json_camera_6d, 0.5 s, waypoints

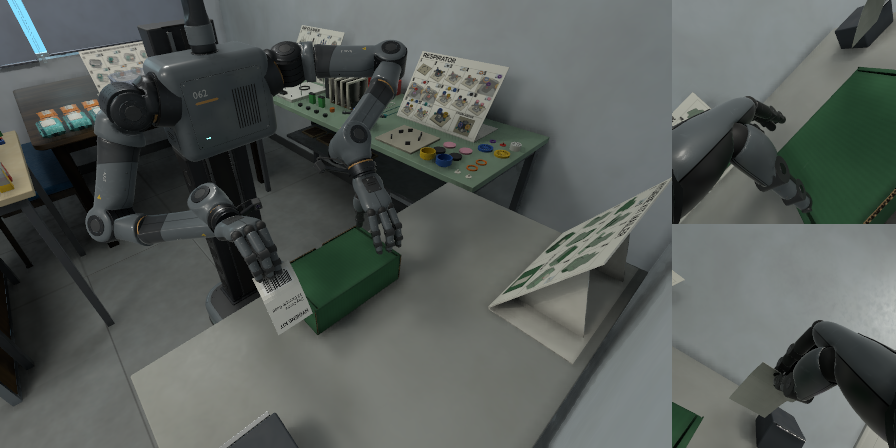R -115 82 635, 52 85 -10, 36 -32 -88, 0, tips 17 39 122, 24 50 125, 6 51 124, -13 47 119. L 82 24 813, 10 85 52, -40 -44 80, 96, tips 17 13 122, 29 -106 124, 6 -107 125, -18 -107 121. Base. Camera 1458, -4 -78 -62
{"right": {"position": [-0.115, 0.082, 0.635], "rotation": [0.779, -0.415, 0.471, 0.358, -0.322, -0.876], "gripper": 0.000, "thumb": [0.017, 0.039, 0.122], "index": [0.024, 0.050, 0.125], "middle": [0.006, 0.051, 0.124], "ring": [-0.013, 0.047, 0.119]}, "left": {"position": [0.082, 0.024, 0.813], "rotation": [-0.912, 0.282, -0.297, -0.398, -0.443, 0.804], "gripper": 0.096, "thumb": [0.017, 0.013, 0.122], "index": [0.029, -0.106, 0.124], "middle": [0.006, -0.107, 0.125], "ring": [-0.018, -0.107, 0.121]}, "base": [0.000, 0.000, 0.000]}

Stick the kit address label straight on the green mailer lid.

{"right": {"position": [-0.040, -0.016, 0.765], "rotation": [0.779, -0.414, 0.471, 0.354, -0.329, -0.875], "gripper": 0.000, "thumb": [0.019, 0.052, 0.117], "index": [0.023, 0.040, 0.120], "middle": [0.006, 0.046, 0.121], "ring": [-0.013, 0.047, 0.119]}, "left": {"position": [0.082, 0.024, 0.813], "rotation": [-0.912, 0.282, -0.297, -0.398, -0.442, 0.804], "gripper": 0.096, "thumb": [0.017, 0.013, 0.122], "index": [0.030, -0.106, 0.124], "middle": [0.006, -0.107, 0.125], "ring": [-0.018, -0.107, 0.121]}, "base": [0.000, 0.000, 0.000]}
